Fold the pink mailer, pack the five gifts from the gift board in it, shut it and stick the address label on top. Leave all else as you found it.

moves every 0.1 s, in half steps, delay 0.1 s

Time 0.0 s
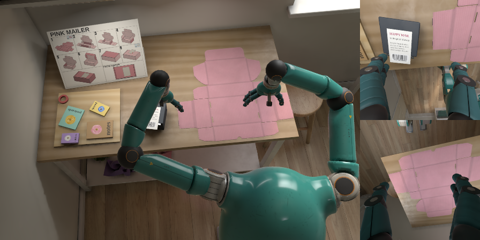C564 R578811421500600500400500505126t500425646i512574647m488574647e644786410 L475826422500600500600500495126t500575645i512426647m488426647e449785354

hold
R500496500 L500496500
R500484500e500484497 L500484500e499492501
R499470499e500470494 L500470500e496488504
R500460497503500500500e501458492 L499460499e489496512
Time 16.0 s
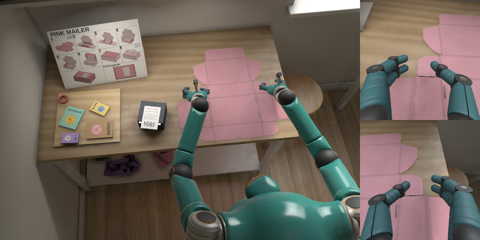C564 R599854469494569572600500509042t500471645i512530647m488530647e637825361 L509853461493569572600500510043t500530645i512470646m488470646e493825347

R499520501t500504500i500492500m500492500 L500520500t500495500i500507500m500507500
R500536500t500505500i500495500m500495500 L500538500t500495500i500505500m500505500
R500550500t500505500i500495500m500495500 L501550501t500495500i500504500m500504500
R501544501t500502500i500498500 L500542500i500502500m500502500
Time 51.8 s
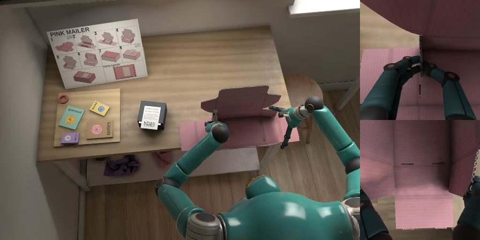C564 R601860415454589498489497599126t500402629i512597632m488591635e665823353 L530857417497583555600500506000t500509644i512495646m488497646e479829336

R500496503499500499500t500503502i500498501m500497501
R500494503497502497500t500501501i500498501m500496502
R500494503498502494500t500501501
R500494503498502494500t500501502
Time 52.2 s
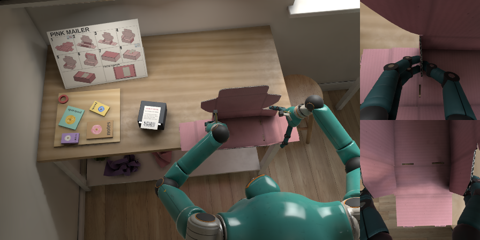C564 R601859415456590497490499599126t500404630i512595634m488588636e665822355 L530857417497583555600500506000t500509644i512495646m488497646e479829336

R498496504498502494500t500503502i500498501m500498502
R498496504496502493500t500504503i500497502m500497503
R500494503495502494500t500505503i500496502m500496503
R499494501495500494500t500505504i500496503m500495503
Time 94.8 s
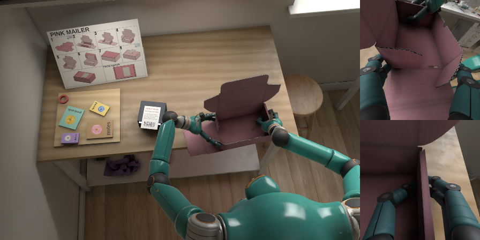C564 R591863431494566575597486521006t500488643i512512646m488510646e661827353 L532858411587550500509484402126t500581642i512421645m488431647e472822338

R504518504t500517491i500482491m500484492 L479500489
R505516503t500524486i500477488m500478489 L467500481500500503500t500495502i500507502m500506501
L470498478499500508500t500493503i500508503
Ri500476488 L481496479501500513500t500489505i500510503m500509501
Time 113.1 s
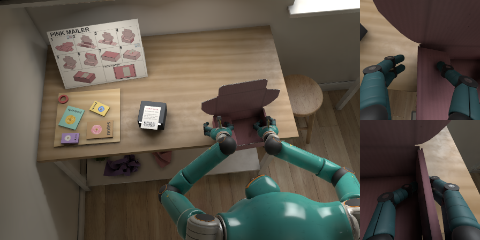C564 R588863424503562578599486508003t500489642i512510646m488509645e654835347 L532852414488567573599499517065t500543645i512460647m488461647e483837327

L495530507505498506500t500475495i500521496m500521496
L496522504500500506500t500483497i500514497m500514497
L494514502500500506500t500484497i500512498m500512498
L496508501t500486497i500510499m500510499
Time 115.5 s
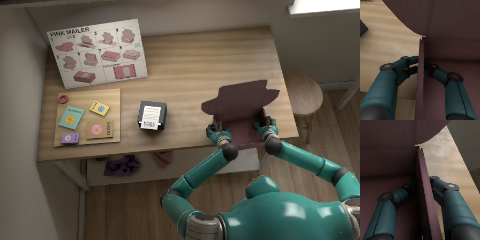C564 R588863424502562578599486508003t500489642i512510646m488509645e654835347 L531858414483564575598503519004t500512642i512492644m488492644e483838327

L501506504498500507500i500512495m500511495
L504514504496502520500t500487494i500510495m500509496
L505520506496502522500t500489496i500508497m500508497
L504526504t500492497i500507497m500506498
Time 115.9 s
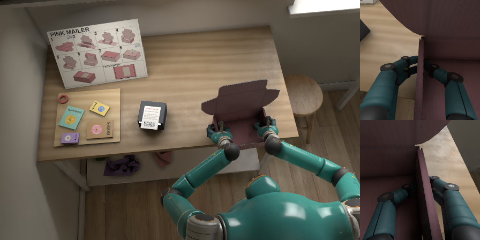C564 R588863424502562578599486508003t500489642i512510646m488509645e654835347 L532859414477562575597513519004t500512642i512490644m488492644e485838329

L501532504t500495499i500507498m500504499
L501536504t500496499i500506499m500504499
L501530504t500497499i500505499m500503499e499500501
L501526504m500503499e497500500
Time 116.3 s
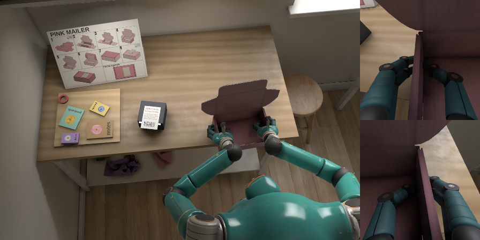C564 R588863424502562578599486508003t500489642i512510646m488509645e654835347 L532861415476563574597515519005t500512643i512489645m488491645e486838329

L498528504t500498499i500505498m500503499
L498530504
Lt500499500i500505498m500503499
L498526504
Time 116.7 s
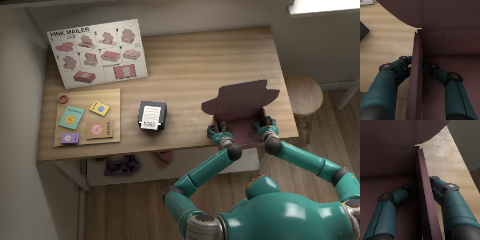C564 R588863424502562578599486508003t500489642i512510646m488509645e654835347 L532863415476564573597515519006t500512642i512488646m488490645e486838329

hold
L498524504
hold
R506518500497494497500t500518490i500481490m500482491 L494514502505504503500t500497499i500508497m500506498
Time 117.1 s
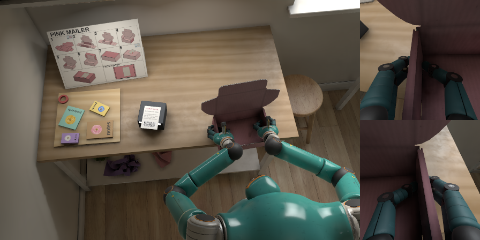C564 R588863424502562578599487508003t500489642i512510646m488509645e654835347 L532863415475565572597516519007t500511643i512487646m488489645e487838330

R508508506498482489500t500515493i500484492m500485493 L490506501504504507500t500496498i500509497m500507498
R502504511499480487500t500512495i500486494m500487495 L480504504505504509500t500494498i500510497m500508498
R489502515t500510496i500487494m500489495 L467502511m500506498
R474504515499496499500t500509496m500491496 L451504517507506502500t500493497
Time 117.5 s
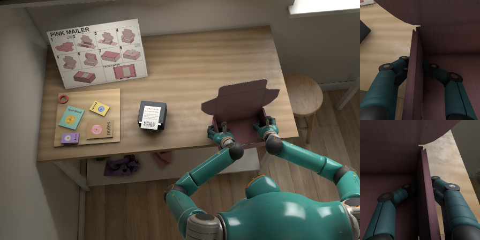C564 R587863425500562579597480516004t500489642i512511646m488508645e654834349 L531863415472565571596520519005t500512643i512488646m488491645e486838330

R462504515499498501500t500508497i500488495m500492497e469494517 L442506519t500491497e446484481
R457506514497498503500i500489495m500493497e464492516 L435506520504508499500
R454506514497498503500t500508497i500489496e457494514 L432506523504510499500
R451506514497500500500i500490496e451496514 L428506524504510499500
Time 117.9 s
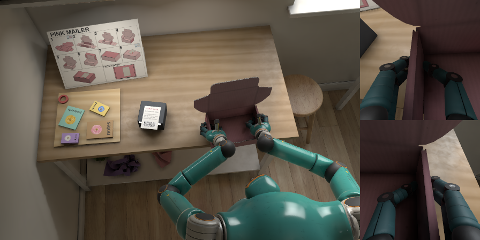C564 R577863428502562579597480514005t500488643i512511646m488508645e643833353 L520863419474564573596520517005t500512644i512489646m488492645e477834329

R448508514497500500500t500508497m500494497e448494514 L426508523501508499500
R449510515e454492511 L429510523501508499500
R454508514499498501500e457492509 L434508522503508500500
R460508512499500501500t500507497m500494498e461492508 L440510516503508500500
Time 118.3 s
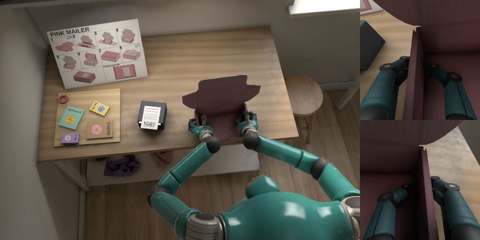C564 R564863431504562578597479511005t500488643i512511646m488508645e629831356 L507863424476564574597520514005t500512644i512489646m488492645e469829327

R467508511i500490496 L447508515
R481508509 L460508512
R497508505
R505508503 L486508502
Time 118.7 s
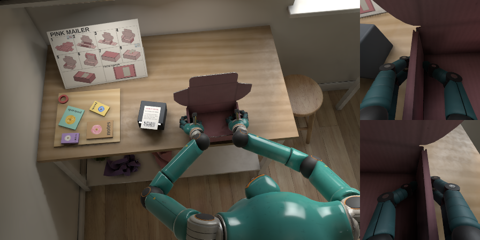C564 R557863433506562578597479509005t500488643i512511646m488508646e622829357 L500863427477564574597520512005t500512644i512489646m488492645e465828326

hold
hold
R504506504t500504499i500495498m500497499 L494506502t500483492i500515494m500511496
R501504504t500499500i500499500m500499500 L498504504t500474484i500523489m500519491
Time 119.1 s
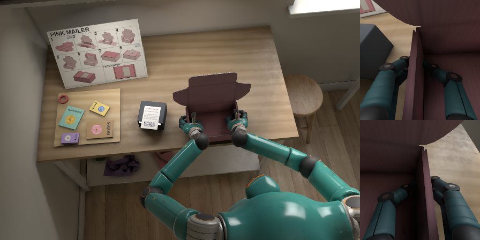C564 R557863433506563578597479509005t500488643i512511647m488508646e622829357 L500863427477564573597521513005t500512644i512489646m488492645e466828326

R501502504t500498500i500501500m500501500 L500504506t500473483i500524488m500520490
R503498503501496504500t500497500i500502500m500503500 Lt500473483i500525487m500521489
R507478496499496514500t500496500i500503499m500504499
R511456488497494524500t500501500i500499499m500499499
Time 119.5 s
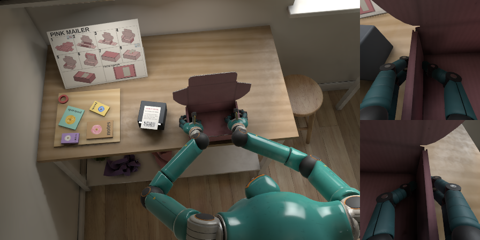C564 R557861433503563578598483510011t500485643i512514647m488511646e624830357 L500863427478563574597520512003t500510643i512489646m488492645e466828326

R507438481493496528500t500492501i500509500m500511500e541502501 L499504499
R499430474489498523500t500492501i500507500m500508501e521494505 Lt500478488i500521490m500517492
R481434469481500512500t500491501m500508501e486482515 Lt500482491i500518492m500514494
R462450467474500501500t500498501e452472521 Lt500486494i500514495m500511496
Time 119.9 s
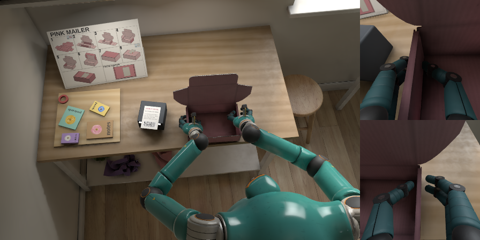C564 R556846427491569572599500513026t500477645i512521646m488519646e627828358 L500863427478563575597520511003t500511643i512489646m488492646e465828325

R443474475476500497500t500501501m500502500e435470517 Lt500495498i500505498m500504498
R436500485482500497500e431474510 Lt500501500i500499500m500500499
R442536492485500498500 Lt500502499i500498499m500498499
R456568496485500498500 L500498500500500497500t500503500i500497500m500497500
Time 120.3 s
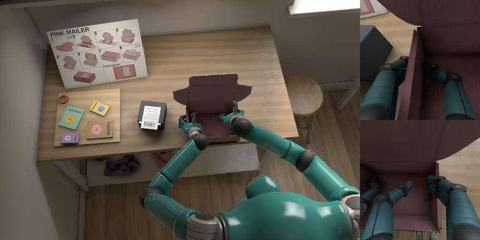C564 R544846423492579560599500513027t500477646i512521646m488521646e614823360 L500863427479563575597520511007t500513643i512487647m488490646e465828325

R469586498486500499500 L499476493501500489500t500503500i500496500m500496500
R480588499489500499500 L498452486501498477500t500515502i500487500m500484501
R492564499493500498500e491506490 L500438479499498474500i500487500e469478490
R496540498497500500500e499504496 L503432476494502476500t500504502i500496500m500494501e466470492
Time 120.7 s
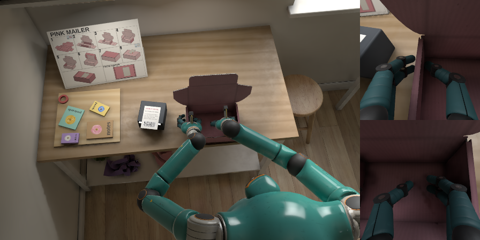C564 R539863423494584553599500512027t500477646i512521646m488521646e608825357 L500854424487565575599506512030t500524645i512477647m488478646e461825323

R500526500 L490440477492514485500t500506501i500493500m500492500e454460485
R501530499 L476456479492528494500t500505500e443448475
R501530499 L465466488492534499500e441440475
Rm500501503 L460466500491536502500
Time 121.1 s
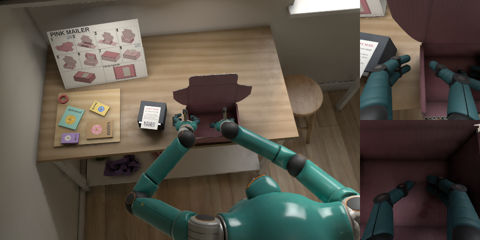C564 R539864423494583555599499513027t500477646i512521646m488521644e608824357 L496843420503569572600500495042t500530645i512471647m488471646e450814319

L454468517491536502500t500503500i500497500m500497500
Rm500501504 L447472531491534502500m500498500
Rm500501505 L445474541493534501500
L445476546491536502500
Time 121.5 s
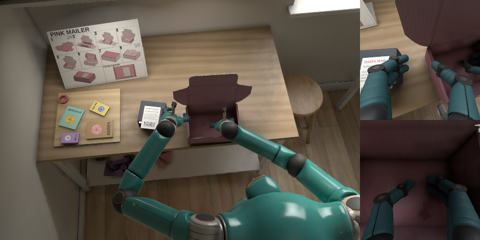C564 R539864423494584555599499513026t500477646i512521646m488521644e608825357 L486837425520574564595501469047t500533645i512469647m488469646e443802320

Rm500502505 L442476549491536502500
Rm500502505 L446474551493536504500
L454476554493536504500
L467482559493534504500
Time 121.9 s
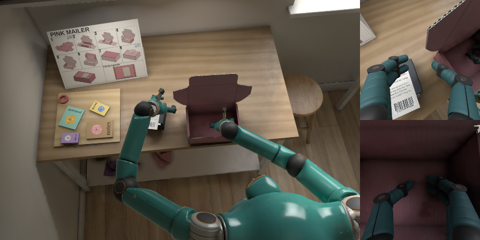C564 R539864423494584555599498513026t500477646i512521646m488521646e608824357 L475832435534578552583500445047t500533645i512468647m488469646e447795331

Rm500503504 L486488566496530504500
L506494567496524504500
L510496550497516503500
L504498526500508503500
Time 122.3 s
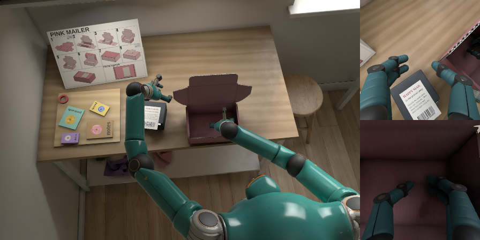C564 R539864423494584555599498513026t500477646i512521646m488521646e608824357 L475830447542580542571499430047t500533645i512468647m488469646e462789349

hold
Rm500504504
L497500503
Rm500504504
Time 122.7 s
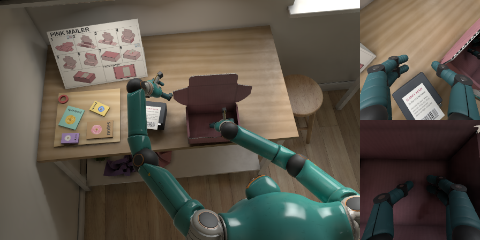C564 R539864423494584555599498513027t500477646i512521646m488521646e608824357 L475830447542581542571500429047t500533645i512468647m488469646e462789350

L498500507
L499500514500506500500
L503500513500512500500
L513498497
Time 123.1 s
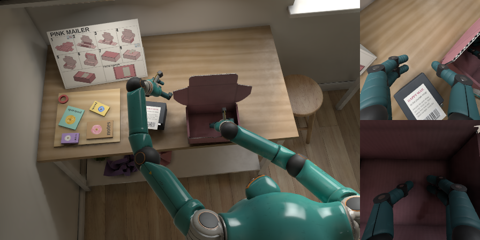C564 R538864422494584555599498513027t500477646i512521646m488521647e608824357 L475830448544581540567500426047t500533645i512468647m488469646e465787353

L517498477500504500500
Rm500505503 L518496463500506500500
L528494462499512499500
Rm500504503 L544490471500520497500t500504501
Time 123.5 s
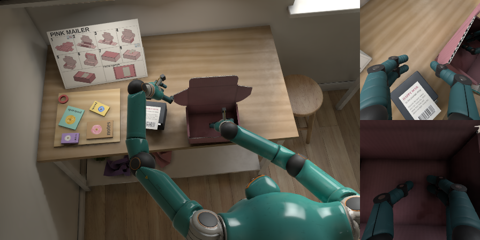C564 R538864422494584555599498513027t500477646i512521646m488522647e608824357 L479829441545581537563501423044t500530645i512468647m488469646e458791346

L555486481503526495500
L547490490503526492500t500505501
L537494497502526490500
L531496499503526489500
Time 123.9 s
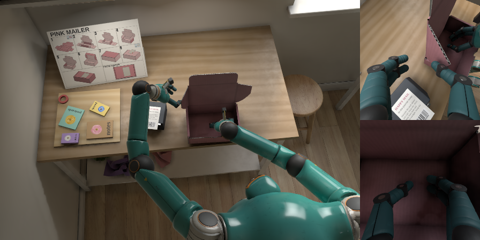C564 R538864423494584555599498513027t500477646i512521646m488522647e608824357 L489826437555578530547500412047t500532646i512468647m488469646e460792347

L531500499505526490500t500503500
L530500500503524492500
L531500505501522492500t500501500i500501500
L532500506501522492500t500494499i500504499m500504499
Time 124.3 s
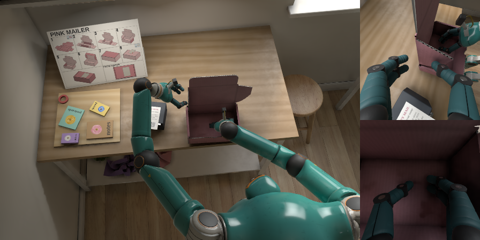C564 R538864423494584555599498513027t500477646i512521646m488522647e608824357 L496825436565573520530500405047t500533645i512468647m488469646e465792351

L534502508502522493500t500487497i500510498m500509498
Rm500504503 L542500511500520497500t500477493i500517496m500517496
L549502516500518497500t500469487i500525492m500525492
L547512514501510492500t500481493i500517495m500515496
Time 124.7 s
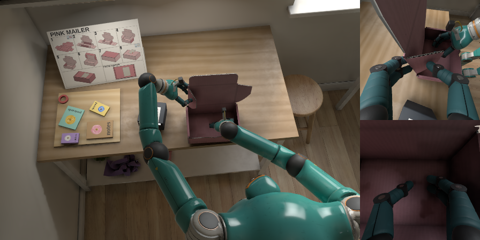C564 R538864423494584555599498513027t500477646i512521646m488522647e608824357 L504825438571570511514500401014t500513640i512482644m488482643e475788358

Rm500503503 L539522508501502486500t500492499i500510499m500510499
R503532500 L522516504t500504504i500501502m500502502
L515514502t500503504i500504501m500506500
Lt500491497i500512496m500514495
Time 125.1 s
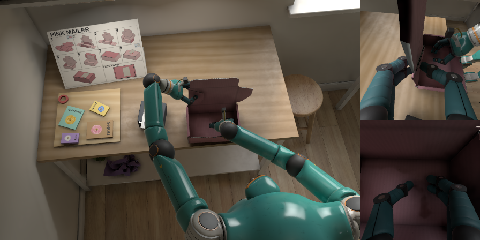C564 R538864423494584555599498513027t500477646i512521646m488523646e608824357 L510827438575565510513500401005t500509641i512488644m488487644e477790359

Lt500482490i500516493m500517492
Lt500479489i500517493m500519492
Lt500485493i500512496m500514495
Rm500502504 Lt500496498i500504499m500504499
Lt500502500i500499500m500499500
Lt500503500i500498499m500498499
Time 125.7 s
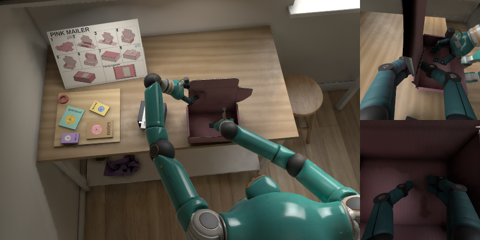C564 R538864423494584555599498513027t500477646i512521646m488522646e608824357 L510827438575565510513501401003t500508641i512488644m488487644e477790359

Rm500502503 Lt500504500i500497499m500497499
Lt500506501i500496500m500496500
Lt500513503i500490502m500490502
Lt500516504i500488503m500488503
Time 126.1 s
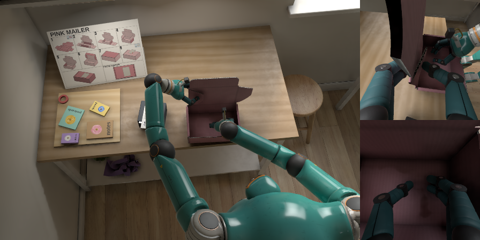C564 R538864423494584555599498513027t500477646i512521646m488522647e608824357 L510827438575565510513500401014t500514642i512484644m488483644e477791359

Rm500502503 Lt500516503i500488502m500489502
Lt500513502i500493501m500497501
L491502502499498501500t500514501i500494500m500496500
L458492497498492507500t500513500i500495500m500495500
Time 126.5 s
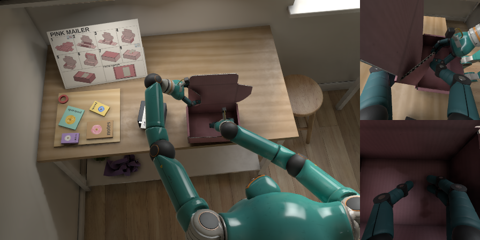C564 R538864423494584555599498513027t500477646i512521646m488522647e608824357 L510827438575566510514500401044t500533645i512471646m488472646e476791359

L427486493498484513500
L430492493498480513500t500499500e443496465
L451502496497478511500t500493500
L462506499497478508500t500492500
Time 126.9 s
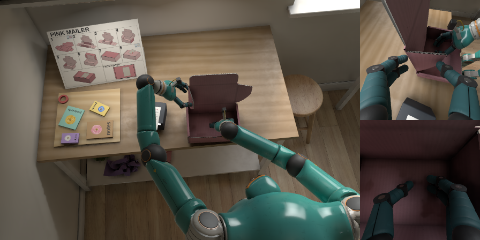C564 R538864423494584555599498513027t500477646i512521646m488522647e608824357 L497825437567572518526500403056t500541646i512467646m488468646e465790352

L463506498497476505500t500497500i500503500m500503500
L467508487495476507500t500495500
L470510476495476510500
Rm500502502 L472510471495476510500t500487498i500508499m500508499
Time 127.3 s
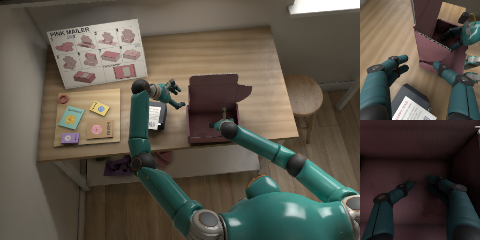C564 R538864423494584555599498513027t500477646i512521646m488522647e608824357 L490826434558576527543500409048t500534646i512469646m488469646e456793343

L476508473495478507500t500497499i500502500m500502500
L485506486497486503500t500501500i500499500m500499500
hold
hold
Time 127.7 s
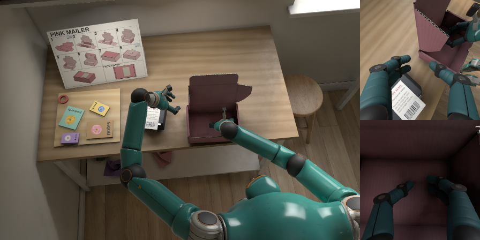C564 R538864423494584555599498513027t500477646i512521646m488522646e608824357 L485827429551579533554500416041t500530645i512472646m488472646e451793337

hold
Rm500502503
hold
L498506504
Rm500501504 L498508504
hold
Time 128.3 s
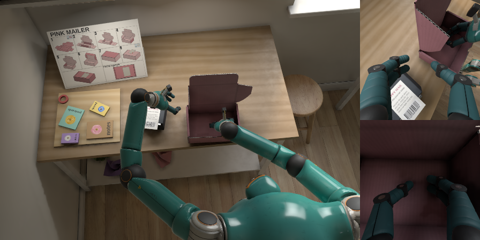C564 R538864423494584555599498513027t500477646i512521646m488522646e608824357 L485827429551579533554500416044t500531645i512470646m488470646e451794337

hold
hold
R505488493m500502503 L516514475501484499500t500496500i500503500m500503500
R508442485 L534524448504470496500t500494499i500504500m500504500
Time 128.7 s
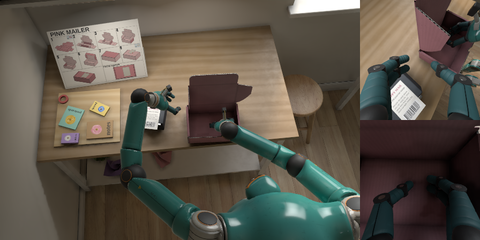C564 R539863422494585553599499513027t500477646i512521646m488522649e608825357 L487829428550579535558500419043t500531645i512471646m488471646e449795334

R517404483507496505500e532494515 L544524435506466495500t500498500i500502500m500502500
R531398478515488505500m500499498e549496516 L546520435506464495500t500496500i500504500m500504500
R557424486517480504500m500498497e577510509 L553530448503464495500t500497501i500504501m500504501
R580446496514472504500t500498500i500502500m500500498e602514503 L559530467499464496500t500496500i500504500
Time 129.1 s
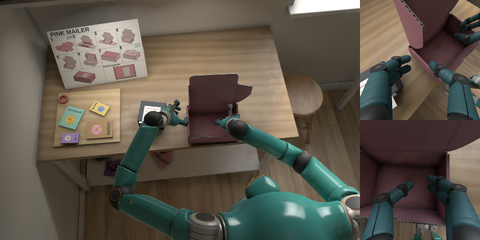C564 R546842418487579560598500521027t500477646i512521646m488522648e619825361 L496833415540576552578501437033t500525645i512475646m488475646e441799318

R593464511511466503500e618512500 L562530485493466498500t500496500i500505500m500504500
R596476524507464502500t500496500i500504500m500504500e621502497 L565526498491466502500t500493498i500505498m500505498
R589486544501464499500t500496500i500504500m500504500e608486501 L568532507490464504500t500498500i500502500m500503500
R580484563499462499500e589466510 L564536515490464504500t500495499i500504499m500505499
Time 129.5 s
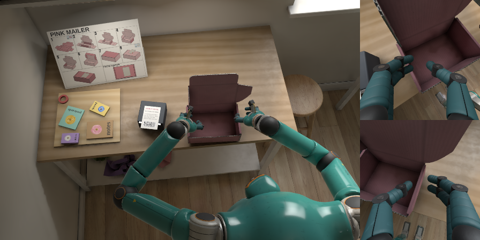C564 R567834425468575558587499549035t500473646i512525646m488525647e643825361 L512840414523579557593500463023t500520645i512480646m488480646e447805325

R573486577495462497500t500495500i500506500m500506500 L550560520490466504500t500502501i500498501m500499501
R567486582493464495500t500497500i500504500m500504500 L534584523490470504500i500499501
R554484585493464495500t500494500i500506500m500506500 L523598523489474502500i500499501m500498501
R539488586495464497500 L516600521491476502500
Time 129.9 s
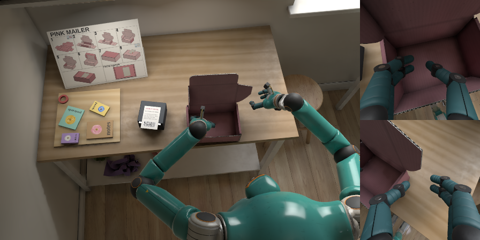C564 R579831441458578546573499569043t500469646i512530647m488530647e654813366 L518855419510583554598500482025t500521645i512479647m488480647e461816334

R509492583495466497500 L506574513496486501500e532528506
R483496574496470496500 L501542504
R479500543499482496500 L497526500500500500500
L500532497
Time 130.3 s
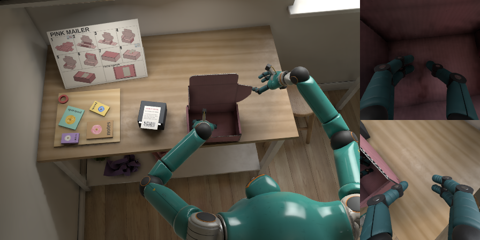C564 R578829455451580534557500582049t500466646i512533647m488532647e645801374 L519864421506584554599500488024t500521645i512480647m488482645e465820334

L503532495
L503532495m500496503
hold
Lm500496504
